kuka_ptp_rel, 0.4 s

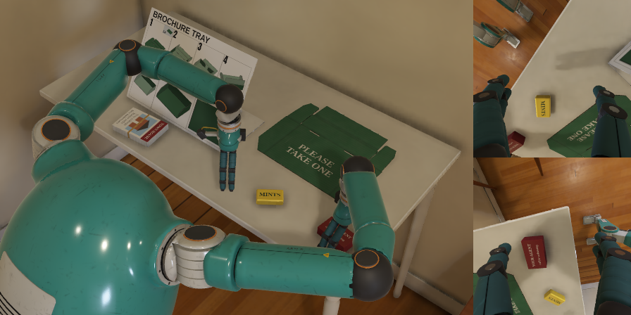R joints 99 93 -73 113 98 -82 -128, 467 -339 102, 0 0 -100, -99 15 0, 126, tips 0 -75 146, 12 74 147, -12 74 147. L joints 115 48 -77 106 94 -87 -59, 461 38 102, 0 0 -100, 80 61 0, 126, tips 0 75 145, 12 -74 147, -12 -74 147. Torso joints 381. Base. Camera -440 -820 1369, 52 48 -70, 68 -74 0

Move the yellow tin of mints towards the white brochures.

R: PTP_REL {A1 -0.02, A2 -0.07, A3 -0.02, A4 -0.14, A5 0.00, A6 0.00, A7 -0.08}
L: PTP_REL {A1 -0.01, A2 -0.06, A3 -0.02, A4 -0.14, A5 0.00, A6 0.00, A7 -0.09}
SET_base({forward 23.7, left -60.5, turn_left 1.27})
